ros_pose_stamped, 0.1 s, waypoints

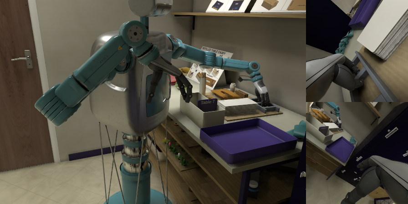R 338 -314 1123, 0 0 -100, 77 64 -1, 96, tips 15 -12 123, 21 106 124, 4 106 125. L 539 568 852, 15 17 -97, -67 74 3, 9, tips 15 -34 124, 21 -57 126, 4 -58 125. Base. Camera 649 -963 1375, -46 82 -34, 87 49 0
right_pose: {position: {x: 0.3380, y: -0.3139, z: 1.1225}, orientation: {x: -0.423, y: -0.906, z: 0.003, w: 0.001}}
right_gripper: {position: 0.0960}
right_thumb: {thumb_x: 0.0150, thumb_y: -0.0120, thumb_z: 0.1231}
right_index: {index_x: 0.0212, index_y: 0.1057, index_z: 0.1242}
right_middle: {middle_x: 0.0041, middle_y: 0.1062, middle_z: 0.1253}
left_pose: {position: {x: 0.5387, y: 0.5681, z: 0.8515}, orientation: {x: -0.353, y: 0.929, z: 0.055, w: 0.099}}
left_gripper: {position: 0.0090}
left_thumb: {thumb_x: 0.0151, thumb_y: -0.0337, thumb_z: 0.1244}
left_index: {index_x: 0.0209, index_y: -0.0573, index_z: 0.1258}
left_middle: {middle_x: 0.0036, middle_y: -0.0580, middle_z: 0.1253}
base: {forward: 0.0000, left: 0.0000, turn_left: 0.000}

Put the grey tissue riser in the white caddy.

right_pose: {position: {x: 0.3378, y: -0.3140, z: 1.1226}, orientation: {x: -0.423, y: -0.906, z: 0.003, w: 0.001}}
right_thumb: {thumb_x: 0.0150, thumb_y: -0.0119, thumb_z: 0.1231}
right_index: {index_x: 0.0212, index_y: 0.1056, index_z: 0.1243}
right_middle: {middle_x: 0.0040, middle_y: 0.1061, middle_z: 0.1253}
left_pose: {position: {x: 0.5162, y: 0.5531, z: 0.9265}, orientation: {x: -0.353, y: 0.929, z: 0.056, w: 0.100}}
left_gripper: {position: 0.0000}
left_thumb: {thumb_x: 0.0170, thumb_y: -0.0504, thumb_z: 0.1188}
left_index: {index_x: 0.0202, index_y: -0.0457, index_z: 0.1216}
left_middle: {middle_x: 0.0039, middle_y: -0.0532, middle_z: 0.1232}
base: {forward: -0.0003, left: 0.0002, turn_left: 0.000}
